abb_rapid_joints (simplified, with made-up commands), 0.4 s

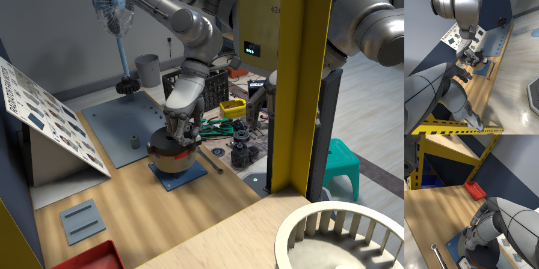R joints 110 32 -92 108 -111 68 -85, 516 86 113, 0 0 -100, 97 23 0, 4, tips 17 36 122, 18 66 124, 7 47 78, -11 44 70. L joints 117 107 -117 130 -65 44 162, 411 268 187, 0 0 -100, -61 79 0, 104, tips 9 10 133, 26 -112 134, 7 -112 135, -11 -43 71. Torso joints 660. Base. Camera 901 583 553, -53 -63 -56, -72 69 -8
T_ROB_R: MoveAbsJ [110.1,31.5,-91.9,108.1,-111.5,68.1,-85.0], v10, fine, tool0;
T_ROB_R: g_MoveTo 4.2;
T_ROB_R: Set_thumb [17.2,35.8,122.2];
T_ROB_R: Set_index [18.4,65.7,123.6];
T_ROB_R: Set_middle [7.2,46.8,78.3];
T_ROB_R: Set_ring [-10.8,43.5,69.6];
T_ROB_L: MoveAbsJ [117.0,106.9,-116.5,130.5,-65.4,43.5,161.8], v10, fine, tool0;
T_ROB_L: g_MoveTo 103.7;
T_ROB_L: Set_thumb [8.8,10.1,132.8];
T_ROB_L: Set_index [26.1,-112.0,134.5];
T_ROB_L: Set_middle [6.8,-112.4,135.1];
T_ROB_L: Set_ring [-10.6,-43.3,71.2];
Set_torso [659.8];
Set_base [0.0,0.0,0.0];

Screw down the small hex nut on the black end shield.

T_ROB_R: MoveAbsJ [110.0,31.4,-91.9,108.0,-111.6,68.0,-85.0], v10, fine, tool0;
T_ROB_R: g_MoveTo 5.4;
T_ROB_R: Set_thumb [16.7,35.5,121.4];
T_ROB_R: Set_index [18.4,66.6,122.6];
T_ROB_R: Set_middle [6.3,46.7,79.5];
T_ROB_R: Set_ring [-10.8,43.4,71.0];
T_ROB_L: g_MoveTo 103.1;
T_ROB_L: Set_thumb [8.4,10.3,133.4];
T_ROB_L: Set_index [26.1,-112.1,134.5];
T_ROB_L: Set_middle [7.2,-113.2,135.5];
T_ROB_L: Set_ring [-10.6,-43.3,71.3];
Set_base [0.0,0.2,0.0];
